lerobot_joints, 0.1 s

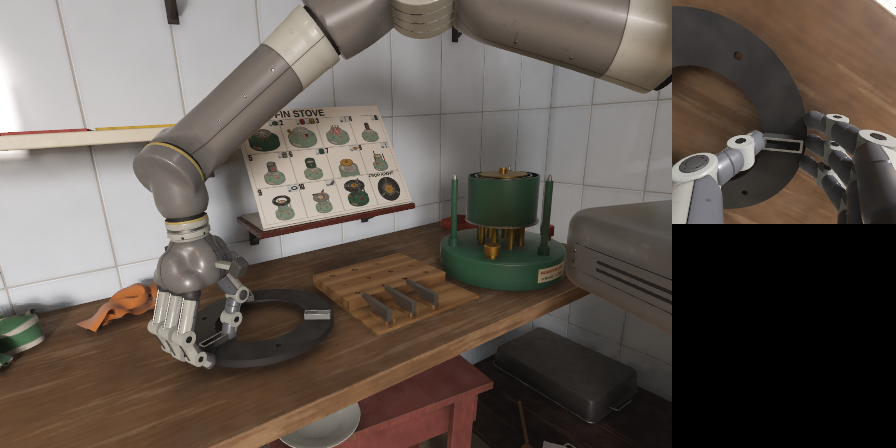R joints -57 60 18 69 -40 65 -76, 329 628 38, 3 -3 -100, -74 67 -4, 47, tips 0 -35 176, 30 32 178, 0 36 178, -30 32 178. Torso joints 804. Base. Camera -228 487 355, 96 -12 -25, -14 -99 -6
{"j1.pos": -57.4, "j2.pos": 59.6, "j3.pos": 18.2, "j4.pos": 68.9, "j5.pos": -39.7, "j6.pos": 65.3, "j7.pos": -76.1, "grip.pos": 31, "thumb_x.pos": 0.0, "thumb_y.pos": -34.8, "thumb_z.pos": 175.5, "index_x.pos": 30.3, "index_y.pos": 32.1, "index_z.pos": 177.5, "middle_x.pos": 0.0, "middle_y.pos": 35.6, "middle_z.pos": 178.1, "ring_x.pos": -30.3, "ring_y.pos": 31.9, "ring_z.pos": 177.7, "t1.pos": 803.9, "forward.pos": 0.0, "left.pos": 0.0, "turn_left.pos": 0.0}

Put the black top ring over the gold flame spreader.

{"j1.pos": -57.8, "j2.pos": 59.1, "j3.pos": 18.0, "j4.pos": 68.6, "j5.pos": -40.1, "j6.pos": 66.4, "j7.pos": -76.2, "grip.pos": 21, "thumb_x.pos": 0.0, "thumb_y.pos": -14.7, "thumb_z.pos": 169.3, "index_x.pos": 30.3, "index_y.pos": 23.7, "index_z.pos": 175.9, "middle_x.pos": 0.0, "middle_y.pos": 22.0, "middle_z.pos": 175.4, "ring_x.pos": -30.3, "ring_y.pos": 23.7, "ring_z.pos": 176.1, "t1.pos": 804.0, "forward.pos": -0.1, "left.pos": 0.0, "turn_left.pos": 0.0}
